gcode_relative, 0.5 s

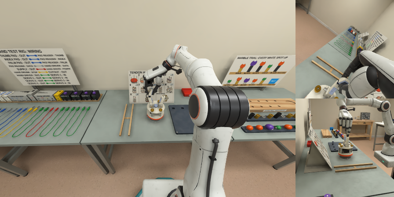R 597 148 221, 0 10 -100, -4 99 10, 4, tips 22 48 176, 22 83 178, 9 64 89, -15 62 79, -31 59 73. Base. Camera 27 157 620, 78 1 -62, 1 -100 0

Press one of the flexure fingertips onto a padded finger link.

G91 G1 X-0.6 Y-0.7 Z-10.3 A0.3 B-0.1 C0.0 S0.0
